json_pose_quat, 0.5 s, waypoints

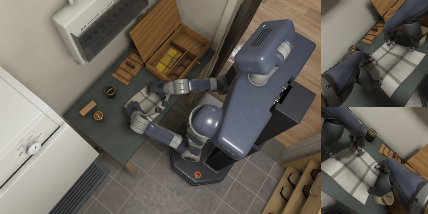R 383 105 886, 1 5 -100, 99 13 1, 54, tips 15 12 125, 21 81 126, 4 81 126, -13 80 122, -27 84 110. L 396 231 886, -4 -14 -99, -91 41 -2, 55, tips 15 -12 125, 21 -82 125, 4 -82 126, -12 -82 122, -28 -84 109. Base. Camera 65 541 2120, 20 -30 -93, -79 -61 3
{"right": {"position": [0.383, 0.105, 0.886], "rotation": [0.014, -0.657, -0.753, -0.022], "gripper": 0.054, "thumb": [0.015, 0.012, 0.125], "index": [0.021, 0.081, 0.126], "middle": [0.004, 0.081, 0.126], "ring": [-0.013, 0.080, 0.122], "little": [-0.027, 0.084, 0.110]}, "left": {"position": [0.396, 0.231, 0.886], "rotation": [0.054, 0.540, -0.839, 0.048], "gripper": 0.055, "thumb": [0.015, -0.012, 0.125], "index": [0.021, -0.082, 0.125], "middle": [0.004, -0.082, 0.126], "ring": [-0.012, -0.082, 0.122], "little": [-0.028, -0.084, 0.109]}, "base": [0.000, 0.000, 0.000]}

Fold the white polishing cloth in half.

{"right": {"position": [0.380, 0.106, 0.886], "rotation": [0.014, -0.657, -0.753, -0.021], "gripper": 0.055, "thumb": [0.015, 0.011, 0.125], "index": [0.021, 0.082, 0.126], "middle": [0.004, 0.083, 0.126], "ring": [-0.013, 0.082, 0.121], "little": [-0.027, 0.085, 0.109]}, "left": {"position": [0.393, 0.229, 0.887], "rotation": [0.054, 0.539, -0.839, 0.047], "gripper": 0.056, "thumb": [0.015, -0.011, 0.125], "index": [0.021, -0.083, 0.125], "ring": [-0.012, -0.083, 0.122]}}
